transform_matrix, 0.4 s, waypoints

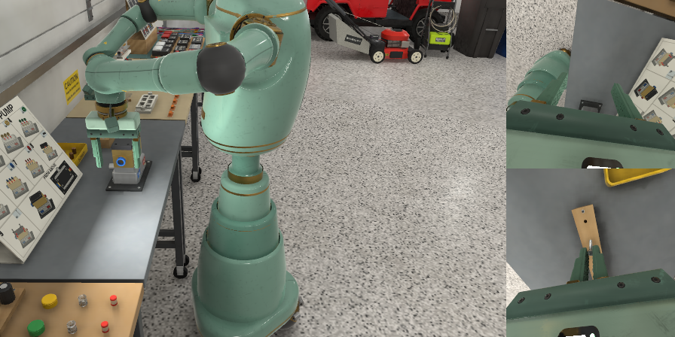R 467 -269 944, -1 0 -100, 98 -21 -1, 9. L 398 328 1070, 0 0 -100, 98 -21 0, 77. Base. Camera 331 1276 1567, -24 -84 -49, -97 25 4
right matrix: 0.211 0.977 -0.013 0.467 0.978 -0.211 0.000 -0.269 -0.002 -0.012 -1.000 0.944; gripper: 0.009
left matrix: 0.207 0.978 0.002 0.398 0.978 -0.207 0.000 0.328 0.000 0.002 -1.000 1.070; gripper: 0.077
base: 0.000 0.000 0.000

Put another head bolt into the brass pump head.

right matrix: 0.051 0.999 -0.008 0.465 0.999 -0.051 0.000 -0.260 -0.001 -0.008 -1.000 1.040; gripper: 0.000
left matrix: 0.207 0.978 0.004 0.398 0.978 -0.207 0.000 0.328 0.000 0.004 -1.000 1.070
